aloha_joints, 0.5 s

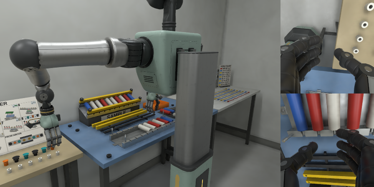R joints 98 47 -128 122 -67 -14 72, 397 -285 120, 0 -14 -99, 1 99 -14, 34, tips 0 -27 145, 23 24 146, 0 25 146, -23 24 147. L joints 100 82 -124 110 -70 -5 -63, 366 472 130, -6 -1 -100, 100 0 -6, 24, tips 0 22 145, 23 -20 147, 0 -20 147, -23 -20 147. Torso joints 892. Base. Camera -538 745 579, 70 -67 -23, -69 -73 0
[1.754, 1.436, -2.165, 1.923, -1.223, -0.084, -1.108, 0.19, 0.000, 0.022, 0.145, 0.023, -0.020, 0.147, 0.000, -0.020, 0.147, -0.023, -0.020, 0.147, 1.711, 0.824, -2.229, 2.123, -1.177, -0.241, 1.255, 0.27, 0.000, -0.027, 0.145, 0.023, 0.024, 0.146, 0.000, 0.025, 0.146, -0.023, 0.024, 0.147, 0.892, 0.000, 0.000, 0.000]

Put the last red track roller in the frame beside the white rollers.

[1.745, 1.435, -2.154, 1.922, -1.226, -0.084, -1.108, 0.19, 0.000, 0.022, 0.145, 0.023, -0.020, 0.147, 0.000, -0.020, 0.147, -0.023, -0.020, 0.147, 1.705, 1.141, -2.172, 1.848, -1.157, -0.149, 0.713, 0.27, 0.000, -0.026, 0.145, 0.023, 0.024, 0.147, 0.000, 0.025, 0.146, -0.023, 0.024, 0.147, 0.891, 0.000, 0.000, 0.000]
